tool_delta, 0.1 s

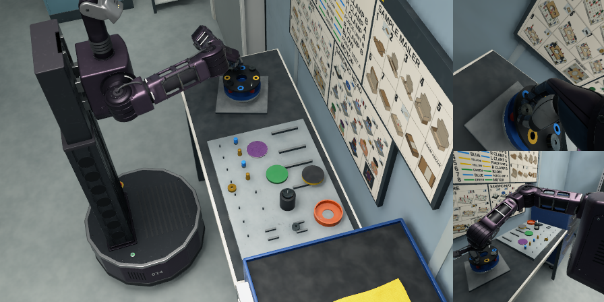R -78 1461 1573, -1 100 1, 100 1 8, 17, tips 13 24 104, 21 53 106, 5 55 105, -8 34 48, -18 34 44. Base. Camera 1577, -5 78 62, 100 7 0

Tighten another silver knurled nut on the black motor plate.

R498500500499499539485t502518494i497490497m500491496r500501499l500501499 B500500500
